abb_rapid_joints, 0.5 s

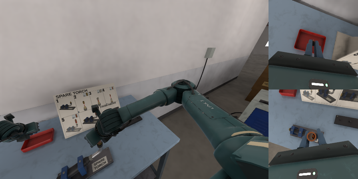R joints 91 26 -98 121 -127 68 71, 429 24 192, 49 34 -81, 56 -83 -1, 26. L joints 74 48 -89 69 -126 46 51, 672 386 102, 62 14 -77, 24 -97 1, 8. Torso joints 460. Base. Camera 114 -35 576, 82 -34 -46, -39 -92 0
T_ROB_R: MoveAbsJ [90.6,25.5,-97.6,121.2,-127.4,67.8,70.6], vmax, fine, tool0;
T_ROB_R: g_MoveTo 26.0;
T_ROB_L: MoveAbsJ [74.3,47.8,-88.9,68.7,-126.3,46.2,51.0], vmax, fine, tool0;
T_ROB_L: g_MoveTo 8.5;
Set_torso [459.5];
Set_base [0.0,0.0,0.0];

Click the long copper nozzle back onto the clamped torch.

T_ROB_R: MoveAbsJ [89.0,25.5,-98.6,121.1,-129.7,67.4,71.1], vmax, fine, tool0;
T_ROB_R: g_MoveTo 0.4;
T_ROB_L: MoveAbsJ [74.3,47.8,-88.9,68.9,-126.4,46.2,51.0], vmax, fine, tool0;
T_ROB_L: g_MoveTo 5.5;
